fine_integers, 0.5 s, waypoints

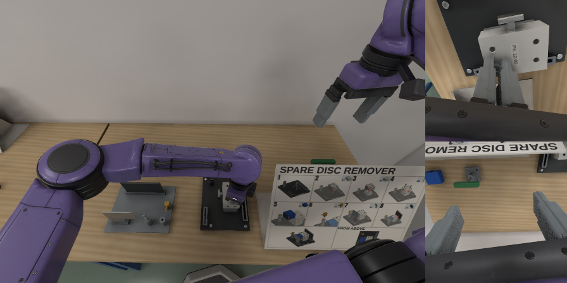R 353 -383 382, 0 0 -100, 10 99 0, 94. L 336 -150 97, 0 1 -100, 81 -59 0, 9. Base. Camera 126 -20 659, 63 -16 -76, -24 -97 0
35313,-38315,38248,1629,31335,17,9400,33611,-14985,9673,-27954,-14242,-105,909,0,0,0

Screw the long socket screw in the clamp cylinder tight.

35304,-38297,38272,1630,31335,8,9400,33587,-14994,9715,-31265,3097,-43,674,-1,0,-2
